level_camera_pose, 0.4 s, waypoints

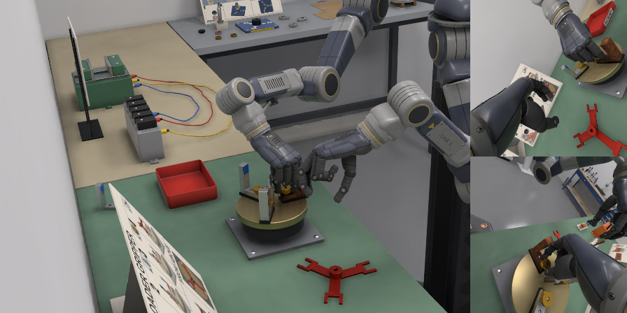R 59 713 1278, 0 100 0, 80 0 -61, 4, tips 4 33 126, 25 60 126, 7 43 70, -10 40 63, -21 40 57. L 125 631 1101, -28 93 -22, 94 23 -24, 42, tips 15 -18 125, 24 -76 125, 6 -75 125, -10 -40 66, -21 -39 59. Base. Camera 1673, -3 44 90, 100 8 0
R515678570500600500580500439004t500500500i500500500m500500500r500500500l500500500 L531658525472593478594523476042t500500500i500500500m500500500r500500500l500500500 B500500500

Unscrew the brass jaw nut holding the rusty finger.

R515678570500600500580500439003t494500499i507500499m500500499l500500499 Lm500499500l500499499
